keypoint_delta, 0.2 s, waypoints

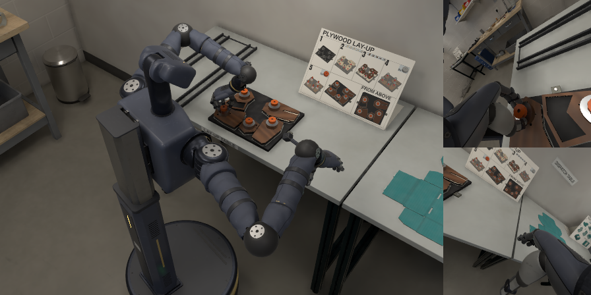R 285 1195 1016, 0 100 0, 78 0 62, 96, tips 15 -12 123, 21 106 124, 4 106 125, -13 107 122, -28 104 102. L -46 1285 1482, 0 100 -1, 97 0 -23, 28, tips 16 -24 125, 24 -68 126, 6 -67 125, -10 -43 56, -22 -42 51. Base. Camera 1351, -3 72 69, 100 4 0

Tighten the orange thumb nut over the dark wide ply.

R500500500t500500500i500500500r500500500 L498500500512500524493501480t500505500i500494500m500494500r500501502l500501501 B500500500
